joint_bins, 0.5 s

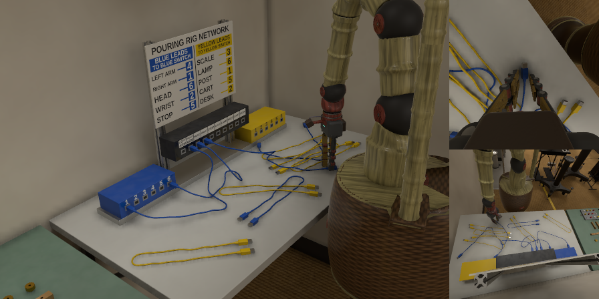R joints 52 13 41 111 0 15 95, 278 -315 30, 0 0 -100, -55 84 1, 24. Torso joints 252. Base. Camera -66 1212 864, 40 -80 -44, -90 -42 -6

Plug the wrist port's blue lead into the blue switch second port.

127 130 130 127 126 123 130 15 128 128 128 128
